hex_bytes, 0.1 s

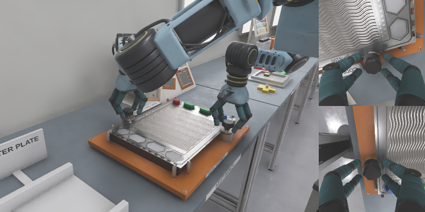R 235 364 688, 0 100 1, -75 -1 66, 42, tips 19 -29 131, 19 29 131, -19 30 131, -19 -30 131. L -88 363 749, 0 100 1, -83 0 -56, 44, tips 19 30 131, 19 -30 131, -19 -29 131, -19 29 131. Base. Camera 449, 2 41 91, 100 -4 0

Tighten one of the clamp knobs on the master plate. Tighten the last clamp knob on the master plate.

8008027FB8017FE57F9DE8008008008008008008008008008008008008008008008007FF5809D2800800800800800800800800800800800800800800800
